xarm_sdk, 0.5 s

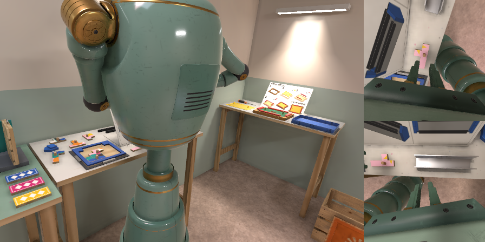R 215 -296 129, 25 7 -97, 26 -97 0, 20. L 281 -119 108, 0 0 -100, -100 0 0, 26. Base. Camera -574 494 516, 65 -69 -32, -71 -70 8
right.set_servo_cartesian([215.1, -296.3, 129.3, -179.9, -15.0, 14.9])
right.set_gripper_position(152)
left.set_servo_cartesian([281.0, -118.7, 107.8, -179.9, 0.1, -90.0])
left.set_gripper_position(198)
base.move(0.0, 0.0, 0.0)

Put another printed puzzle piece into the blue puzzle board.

right.set_servo_cartesian([214.7, -296.2, 77.6, -179.9, -15.1, 14.9])
left.set_servo_cartesian([281.6, -118.5, 56.3, -179.9, 0.1, -90.1])
